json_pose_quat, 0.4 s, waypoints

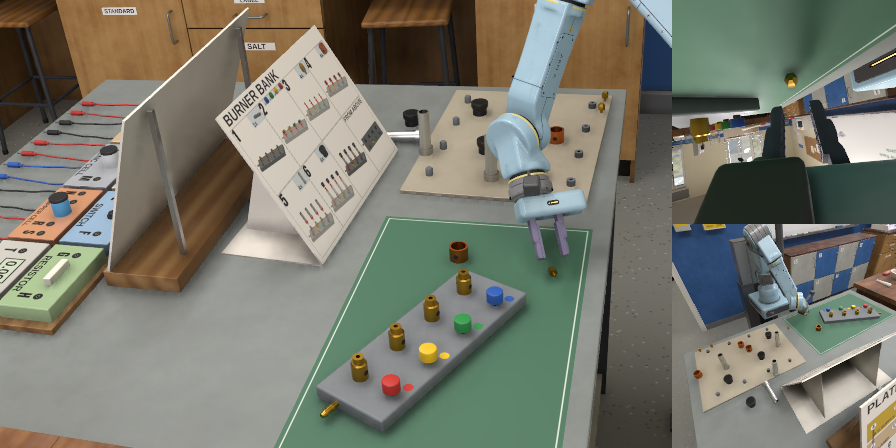R 395 100 44, -29 65 -71, -91 -40 0, 26. Base. Camera 261 1320 860, 31 -80 -52, -95 -30 -11
{"arm": {"position": [0.395, 0.100, 0.044], "rotation": [0.210, -0.774, 0.504, 0.321], "gripper": 0.026}, "base": [0.000, 0.000, 0.000]}

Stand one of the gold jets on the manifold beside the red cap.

{"arm": {"position": [0.392, 0.095, 0.012], "rotation": [0.214, -0.768, 0.512, 0.318]}}
